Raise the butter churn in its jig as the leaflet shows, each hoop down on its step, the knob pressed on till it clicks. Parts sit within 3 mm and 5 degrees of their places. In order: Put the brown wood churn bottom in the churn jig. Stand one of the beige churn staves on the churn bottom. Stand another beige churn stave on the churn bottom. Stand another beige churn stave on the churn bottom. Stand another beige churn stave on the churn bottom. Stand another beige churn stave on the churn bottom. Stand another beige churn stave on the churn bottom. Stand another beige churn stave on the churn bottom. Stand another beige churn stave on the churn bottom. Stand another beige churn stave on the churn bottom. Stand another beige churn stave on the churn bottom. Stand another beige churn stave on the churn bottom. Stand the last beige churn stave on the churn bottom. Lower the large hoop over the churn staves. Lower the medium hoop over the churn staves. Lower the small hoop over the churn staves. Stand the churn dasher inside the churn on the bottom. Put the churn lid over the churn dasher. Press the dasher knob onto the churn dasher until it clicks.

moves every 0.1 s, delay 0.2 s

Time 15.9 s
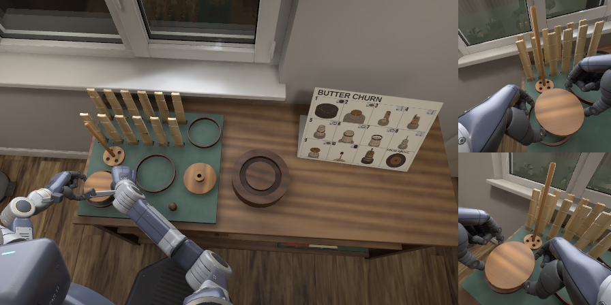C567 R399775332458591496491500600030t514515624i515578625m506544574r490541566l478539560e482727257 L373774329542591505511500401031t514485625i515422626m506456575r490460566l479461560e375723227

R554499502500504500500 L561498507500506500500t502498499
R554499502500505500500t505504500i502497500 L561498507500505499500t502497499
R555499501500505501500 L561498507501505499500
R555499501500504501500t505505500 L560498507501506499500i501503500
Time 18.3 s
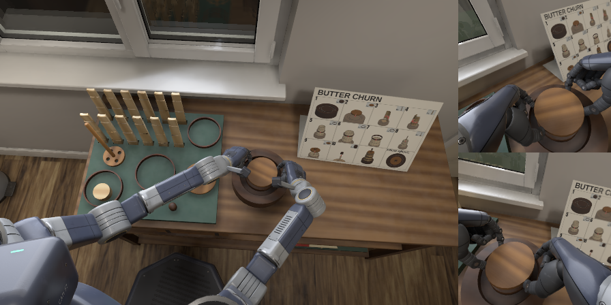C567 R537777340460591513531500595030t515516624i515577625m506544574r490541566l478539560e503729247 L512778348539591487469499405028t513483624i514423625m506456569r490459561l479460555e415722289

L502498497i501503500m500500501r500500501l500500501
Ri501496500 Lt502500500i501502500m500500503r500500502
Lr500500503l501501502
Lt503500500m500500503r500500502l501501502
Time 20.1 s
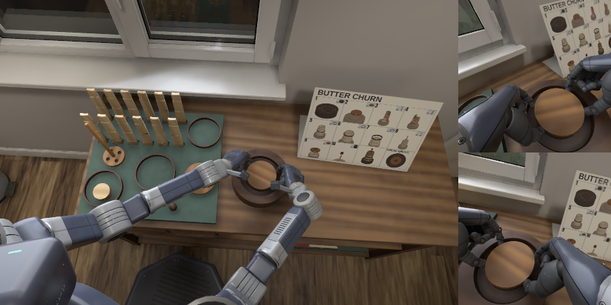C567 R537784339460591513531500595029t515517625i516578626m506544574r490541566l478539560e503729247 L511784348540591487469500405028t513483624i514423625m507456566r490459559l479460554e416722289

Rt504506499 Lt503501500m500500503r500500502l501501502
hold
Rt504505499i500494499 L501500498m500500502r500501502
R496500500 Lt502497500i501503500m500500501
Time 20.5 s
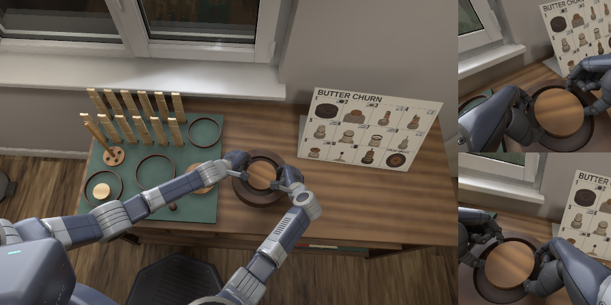C567 R537784339460591513531500595029t515517624i515578626m506544574r490541566l478539560e503729247 L511784348540591487469500405029t513484624i514422625m506456571r490459563l479461557e416722289

Lt503494500i502505500m500500499r500500499l500499499
Lt503492500i502507500m500500497r500500497l500499498
R495499500t504505500
R495499501 L501499498t502494500m500500497r500500497l500500498
Lt502496500i501506500m500500497l500499498
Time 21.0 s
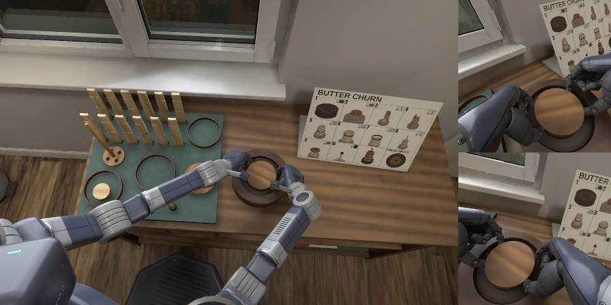C567 R537784340460591513531500595028t515517624i515577625m506544574r490541566l478539560e503729247 L511784348540591487469500405029t513483624i514422625m506456570r490459562l479460556e416722289

L500499498t502498500i501504500r499499498l500500499
R498500499 L498499499i501503500m500500501r499499500
R501499498i502496500 L495499499t503499500r500500502l500501502
R504496497e506499500 L493496500t502499500i501502500m500500503
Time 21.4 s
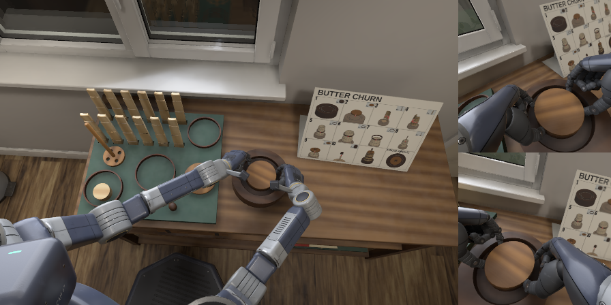C567 R536784340460591513531500595028t515516624i515576625m506544574r490541566l478539560e503729247 L511784348540591487469500405028t513483624i514422626m507456567r490459560l478460554e416722289

R506492496t502503500i501499500 L492492501t501500500m500500502r500500502l501500502
R507483496t500501500i499502500 L492484501m500500502r500500502l501500502
R505473497t497496500i499504500 L493474501t500502500i500499500m500500505r500501504l501501504
R504459498 L494460501l500501503
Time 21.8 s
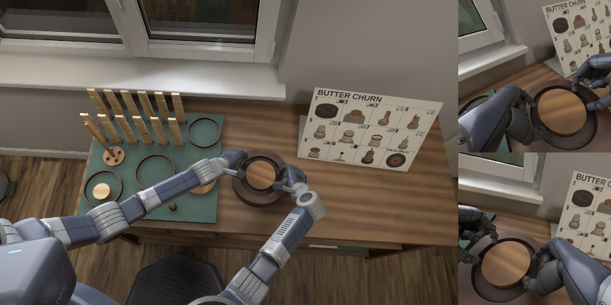C567 R539782339460591513531500595022t519521624i516573625m506544574r490541566l478539560e505729247 L508782349540591487469500405027t515482624i515424626m506457570r490459562l479460556e414723289

R503447498t497496500 L494447501r500500502
R504440499 L494440501r500500501
R504437498 L494437502
R504436497 L494436502
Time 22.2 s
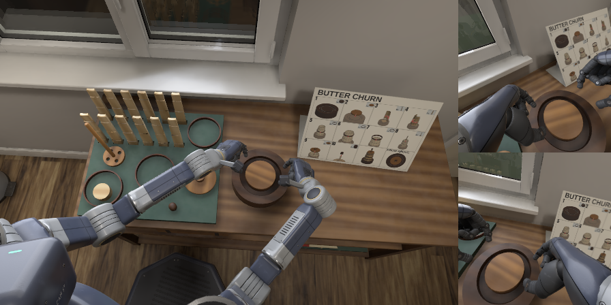C567 R541763338460591513531500595028t516517624i515577625m506544574r490541566l478539560e506729247 L506763349540591487469500405029t515484624i515423626m506457574r490460565l479461559e411724288

R504438497 L495438501
R503447498 L495447501
R502459498 L495458501
R500477499 L497476500
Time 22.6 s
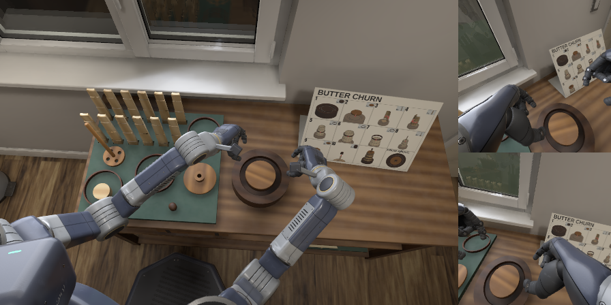C567 R543736337460591514531500595028t515517624i515577625m506544574r490541566l478539560e511725252 L504736350540591487469500405029t515484624i515423626m506457574r490460566l479461559e413722291

hold
hold
hold
hold
hold
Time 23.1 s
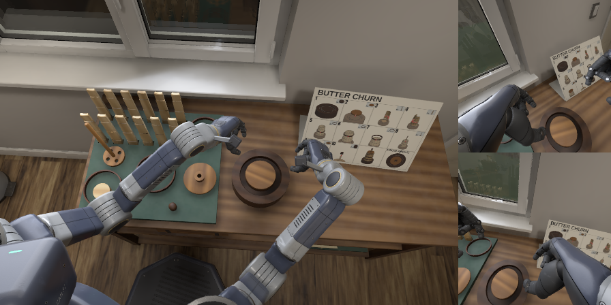C567 R544728337460591513531500595028t515517624i515577625m506544574r490541566l478539560e515723255 L503728350540591487469500405029t515484624i515423626m506457574r490460566l479461559e415720294

R498499499 L497499500
R497499499
hold
L498500499
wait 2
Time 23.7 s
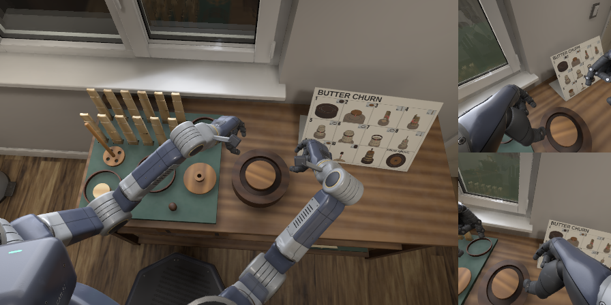C567 R544728337460591513531500595028t515517624i515577625m506544574r490541566l478539560e515723255 L503728350540591487469500405029t515484624i515423626m506457574r490460566l479461559e415720294

R498497500 L499497499
R498490500e503490499 L498490499e501491499
R499482499e502481499 L498482499e501482499
R499476498e502477501 L499476499e501477500
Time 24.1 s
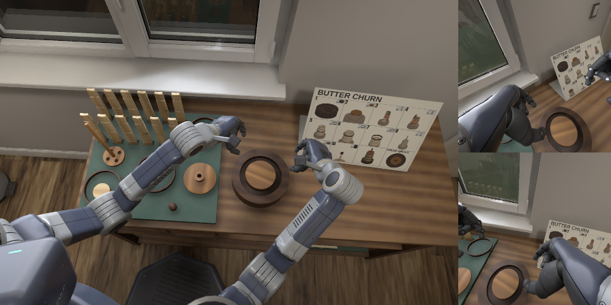C567 R543727337460591513531500595028t515517624i515577625m506544574r490541566l478539560e515723255 L503728350540591487469500405029t515484624i515423626m506457574r490460566l479461559e415720294

R498474498e502477502 L499474499e502477502
R499474499e502477503 L498474499e501478502
R499478500e501478502 L498478499e500479501
R498485500e499480499 L499485500e499481499
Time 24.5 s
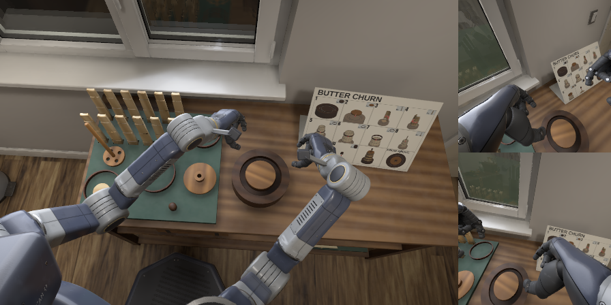C567 R543717337460591513531500595028t515517624i515577625m506544574r490541566l478539560e516714255 L503717350540591487469500405029t515484624i515423626m506457574r490460566l479461559e416711294

R498493499e499488498 L499493500e499488499
hold
hold
hold
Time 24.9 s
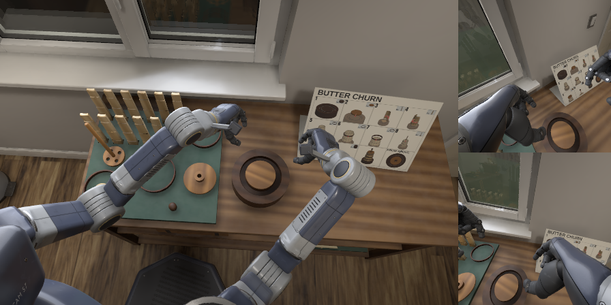C567 R543712337460591513531500595028t515517624i515577625m506544574r490541566l478539560e515707254 L503712350540591487469500405029t515484624i515423626m506457574r490460566l479461559e415703294

hold
hold
B500499506
B500497516
B499494528
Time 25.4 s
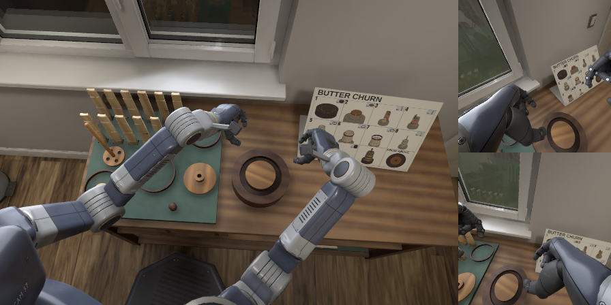C567 R543712337460591513531500595028t515517624i515577625m506544574r490541566l478539560e516707254 L503712351540591487469500405029t515484624i515423626m506457574r490460566l479461559e416704294

B499491538
B499489548
B500487557
B499485565
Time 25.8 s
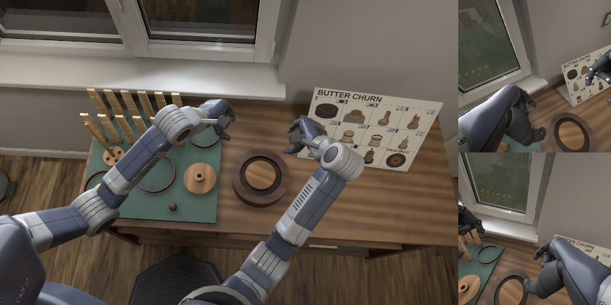C567 R535712346459591509522500598028t515517624i515577625m506544574r490541566l478539560e515707260 L493712356541591491478500402029t515484624i515423626m506457574r490460566l479461559e413703292

B499484571
B499484575
B500483577
B499482578
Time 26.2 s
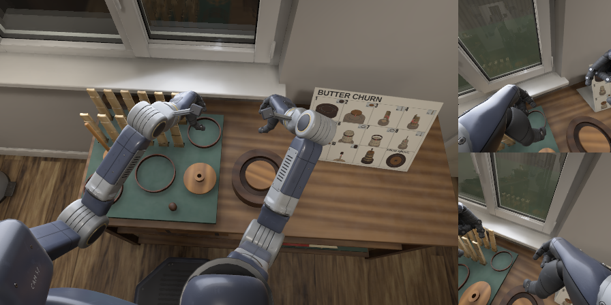C567 R512712365458591499499500600028t515517624i515577625m506544574r490541566l478539560e512707277 L469712364542591500501500400029t515484624i515423626m506457574r490460566l479461559e405703283

B499483577
B499484574
B500484570
B499485564
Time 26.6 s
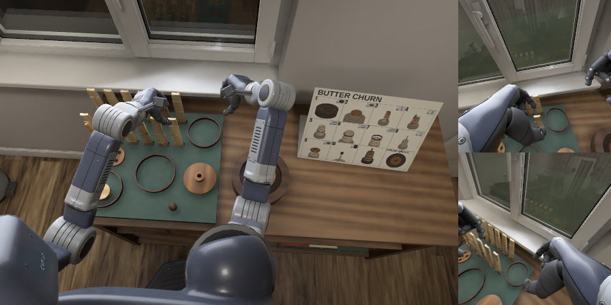C567 R488712376459591491478500598028t515517624i515577625m506544574r490541566l478539560e508707289 L447712367541591509522500402029t515484624i515423626m506457574r490460566l479461559e401703275

B499487556
B499490547
B500492537
B500494527
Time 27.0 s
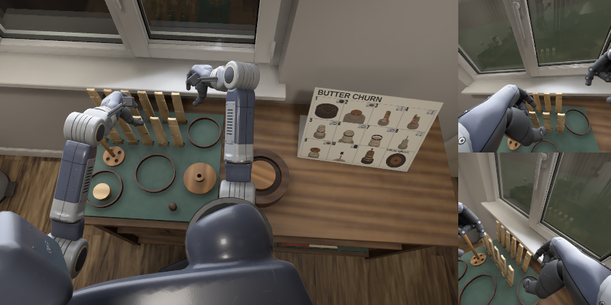C567 R466712382461591483461500592028t515517624i515577625m506544574r490541566l478539560e500707301 L426712366539591516539500408029t515484624i515423626m506457574r490460566l479461559e398704266

B500496516
hold
hold
hold
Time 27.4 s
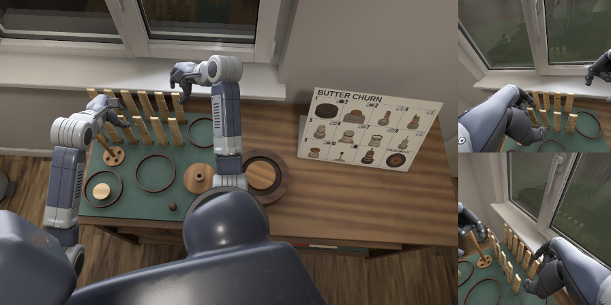C567 R456712383463591481454500589028t515517624i515577625m506544574r490541566l478539560e496707305 L418712364537591519546500411029t515484624i515423626m506457574r490460566l479461559e397704262

hold
hold
hold
Rt500497501i500504501m500500503
Rt500490502i502512502m499503518
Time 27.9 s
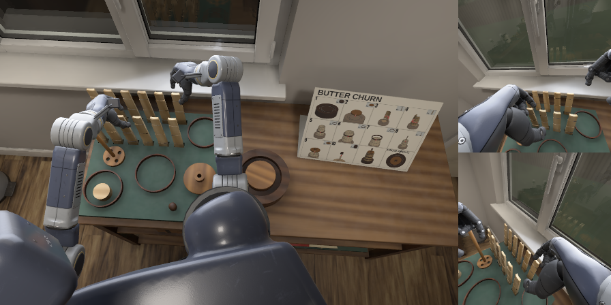C567 R457712383462591481454500589028t515517624i515577625m506544574r490541566l478539560e496707305 L419712364537591519546500411029t515484624i515423626m506457574r490460566l479461559e397704262

Rt500480501i505518501m499519539
Rt500476498i506523498m500551546
Rt500481497i503517498m500555534
Ri504511498m501541514
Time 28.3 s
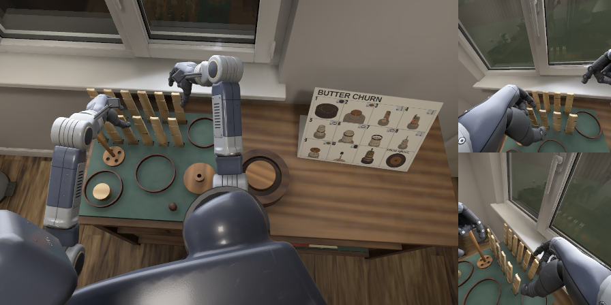C567 R457712383462591481454500589053t515503626i519591627m505551603r490541566l478539560e496707305 L419712364537591519546500411029t515484624i515423626m506457574r490460566l479461559e397703262

Rm501522501
hold
Rt500502501i501498501m500501499 L499499497
R497500497501504497500t500510501i500490501m500489499 L496499488
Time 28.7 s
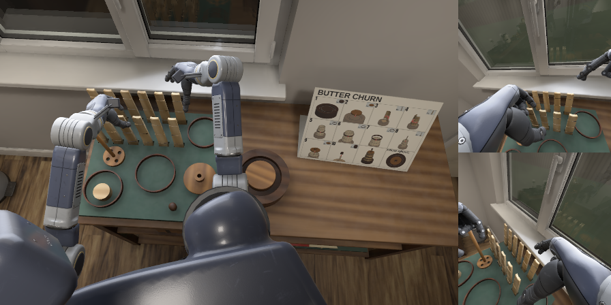C567 R457712383462591481454500589096t515488623i523606624m506603626r490541566l478539560e496707305 L419712364537591519546500411029t515484624i515423626m506457574r490460566l479461559e397703262

R493502496503508494500t500511501i500486501 L491500476
R487505495504514489500t500513501m500489500 L485499463
R483508494505520484500i500490499m500488500 L481499454
R480515494505524481500i500489500m500488500 L480500449
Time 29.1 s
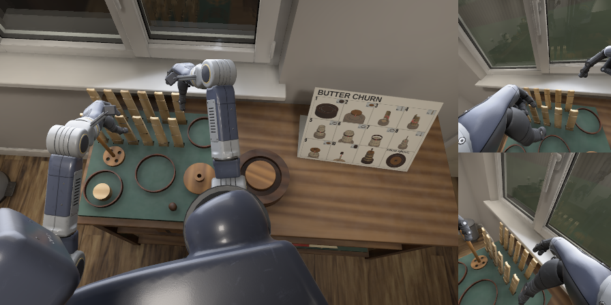C567 R455713383467593486462501593083t515496624i523594626m506595625r490541566l478539560e495708304 L416712358537591519546500411029t515484624i515423626m506457574r490460566l479461559e397706258

R479524494504525480500i500488500m500488500 L480501448
R483537496503520483500t500501498i500488500m500488500 L481500449
R488547498502514488500t500507499i500488500m500488500 L481500449
R494544499500508493500t500510500i500495500m500495500 L482499450
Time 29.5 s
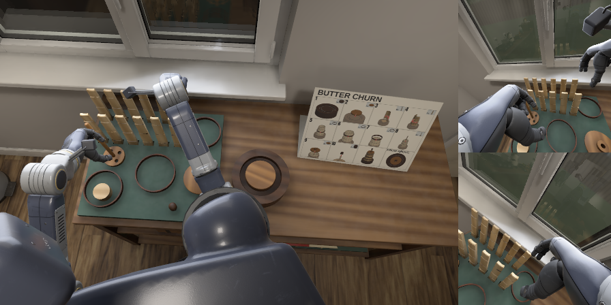C567 R447724382494600500499500600060t515504625i523579625m506579626r490541566l478539560e489710297 L407712333537591520546500411029t515484624i515423626m506457574r490460566l479461559e396714237

R499531499t500510500i500495500m500495500 L483499451
R501517498t500511500i500497500 L484499457
R501506498t500511500 L487500465
Rt500507499i500495499m500495499r500500499l501500499 L492500479
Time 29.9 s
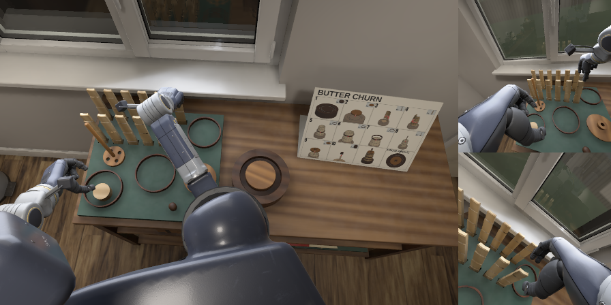C567 R446739382500600500506500600043t515514625i523572625m506572626r490541566l478539560e488711295 L400712315537591520546500411029t515484624i515423626m506457574r490460566l479461559e399716224

Rt500501500i501500500m500499500l501500500 L497500492
Rt500506499i500498500m500497499
Rt501516497i499494499m500494498r500500498l500500498
Rt500502500i500501500m500502500r499500500l500499500
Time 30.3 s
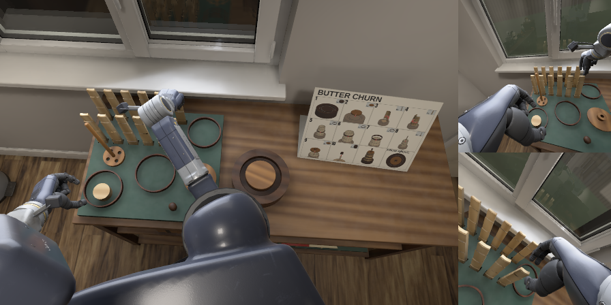C567 R446739382500600500506500600032t515522624i524568625m506568625r490541566l479539559e488712294 L397712308537591519546500411029t515484624i515423626m506457574r490460566l479461559e402716216

Rr500500501
Rl500500501
hold
hold
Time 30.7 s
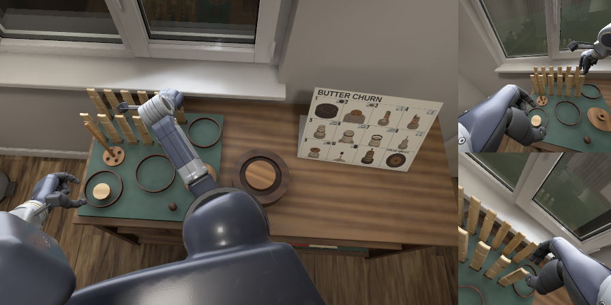C567 R446739382500600500506500600029t515525624i524569625m506570625r490540566l479539559e488712294 L397712308537591519546500411029t515484624i515423626m506457574r490460566l479461559e401716216

hold
hold
hold
R501499500 L501500499
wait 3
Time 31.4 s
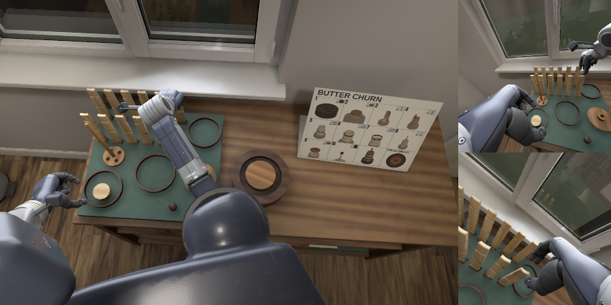C567 R446739382500600500506500600031t515524624i524570625m506570625r490540566l479539559e488712294 L397712308537591519546500411029t515484624i515423626m506457574r490460566l479461559e401716216

R501509499
R501518500500501500500
R501523500
R500523500
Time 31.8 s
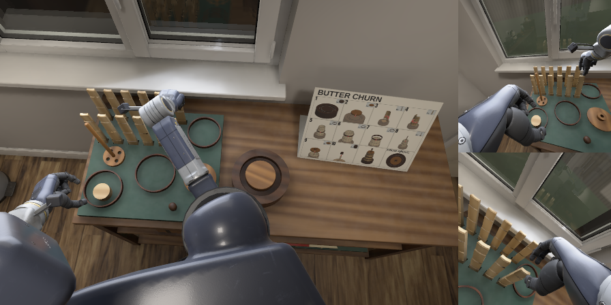C567 R446742382500600500506500600031t515524624i524570625m506570625r490540566l479539559e489712294 L397712308537591519546500411029t515484624i515423626m506457574r490460566l479461559e401716216

R501521500
R501516499
R501509499
hold
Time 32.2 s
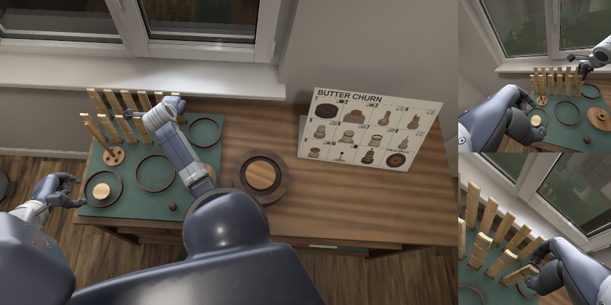C567 R446752383500600500507500600031t515524624i524570625m506570625r490541566l479539559e489712292 L397712308537591519546500411029t515484624i515423626m506457574r490460566l479461559e401716216

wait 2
Rt500505500i500496500m500496500
hold
Rt500505500i500496500m500495500
Rt500505500i500496500m500495500
